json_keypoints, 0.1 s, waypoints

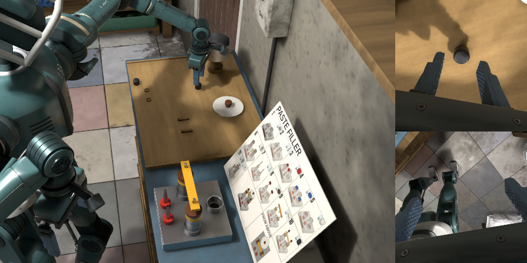R 310 -279 389, 0 0 -100, 0 -100 0, 110. L 304 641 58, -1 0 -100, -4 -100 0, 44. Base. Camera 695 -754 1227, -19 68 -71, 95 30 3
{"right": {"points": [309.6, -279.5, 509.0, 309.6, -214.5, 389.0, 309.6, -344.5, 389.0]}, "left": {"points": [304.8, 641.0, 178.1, 302.6, 609.4, 58.0, 305.0, 673.5, 58.2]}, "base": [0.0, 0.0, 0.000]}

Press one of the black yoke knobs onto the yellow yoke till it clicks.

{"right": {"points": [309.4, -279.1, 508.4, 309.4, -214.0, 388.4, 309.4, -344.0, 388.4]}, "left": {"points": [305.1, 641.6, 150.8, 302.9, 609.8, 30.8, 305.4, 673.9, 30.9]}, "base": [0.6, 0.4, 0.000]}
